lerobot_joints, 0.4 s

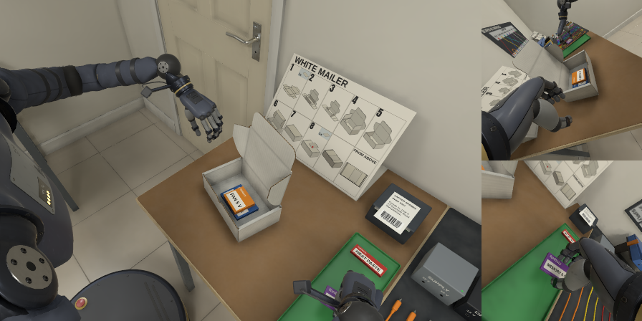R joints 20 55 -12 87 70 -64 -22, 551 -427 870, 0 0 -100, 91 42 0, 39, tips 15 17 125, 21 71 126, 4 72 125, -13 67 122, -28 69 109. L joints 45 47 -46 99 93 -62 -40, 524 143 934, 6 -20 -98, -28 94 -21, 40, tips 15 -19 125, 21 -74 125, 4 -74 125, -13 -75 122, -27 -77 109. Torso joints 704. Base. Camera 245 -478 1569, 37 55 -75, 84 -55 1
{"right_j1.pos": 19.8, "right_j2.pos": 55.1, "right_j3.pos": -12.1, "right_j4.pos": 87.5, "right_j5.pos": 69.7, "right_j6.pos": -63.6, "right_j7.pos": -22.3, "right_grip.pos": 41, "right_thumb_x.pos": 15.1, "right_thumb_y.pos": 17.0, "right_thumb_z.pos": 124.9, "right_index_x.pos": 20.9, "right_index_y.pos": 71.2, "right_index_z.pos": 125.8, "right_middle_x.pos": 3.7, "right_middle_y.pos": 71.6, "right_middle_z.pos": 125.4, "right_ring_x.pos": -12.7, "right_ring_y.pos": 66.9, "right_ring_z.pos": 121.9, "right_little_x.pos": -27.8, "right_little_y.pos": 69.2, "right_little_z.pos": 109.3, "left_j1.pos": 45.5, "left_j2.pos": 47.2, "left_j3.pos": -45.9, "left_j4.pos": 99.3, "left_j5.pos": 92.8, "left_j6.pos": -62.2, "left_j7.pos": -40.4, "left_grip.pos": 42, "left_thumb_x.pos": 15.0, "left_thumb_y.pos": -19.3, "left_thumb_z.pos": 124.6, "left_index_x.pos": 21.2, "left_index_y.pos": -74.4, "left_index_z.pos": 125.1, "left_middle_x.pos": 4.0, "left_middle_y.pos": -74.2, "left_middle_z.pos": 124.9, "left_ring_x.pos": -12.5, "left_ring_y.pos": -75.4, "left_ring_z.pos": 121.9, "left_little_x.pos": -27.5, "left_little_y.pos": -76.8, "left_little_z.pos": 109.3, "t1.pos": 704.0, "forward.pos": 0.0, "left.pos": 0.0, "turn_left.pos": 0.0}

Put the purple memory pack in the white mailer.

{"right_j1.pos": 20.1, "right_j2.pos": 55.4, "right_j3.pos": -12.0, "right_j4.pos": 87.8, "right_j5.pos": 70.0, "right_j6.pos": -64.1, "right_j7.pos": -22.0, "right_grip.pos": 23, "right_thumb_x.pos": 15.9, "right_thumb_y.pos": 37.1, "right_thumb_z.pos": 120.6, "right_index_x.pos": 21.0, "right_index_y.pos": 61.7, "right_index_z.pos": 123.2, "right_middle_x.pos": 3.9, "right_middle_y.pos": 64.7, "right_middle_z.pos": 123.2, "right_ring_x.pos": -12.8, "right_ring_y.pos": 64.1, "right_ring_z.pos": 121.5, "right_little_x.pos": -27.8, "right_little_y.pos": 67.4, "right_little_z.pos": 109.3, "left_j1.pos": 45.4, "left_j2.pos": 47.3, "left_j3.pos": -45.9, "left_j4.pos": 99.4, "left_j5.pos": 92.8, "left_j6.pos": -62.2, "left_j7.pos": -40.4, "left_grip.pos": 41, "left_thumb_x.pos": 15.2, "left_thumb_y.pos": -19.4, "left_thumb_z.pos": 123.8, "left_index_x.pos": 20.9, "left_index_y.pos": -73.9, "left_index_z.pos": 124.8, "left_middle_x.pos": 4.1, "left_middle_y.pos": -74.1, "left_middle_z.pos": 124.9, "left_ring_x.pos": -12.6, "left_ring_y.pos": -75.7, "left_ring_z.pos": 121.9, "left_little_x.pos": -27.6, "left_little_y.pos": -76.7, "left_little_z.pos": 109.3, "t1.pos": 704.0, "forward.pos": 0.0, "left.pos": 0.0, "turn_left.pos": 0.0}
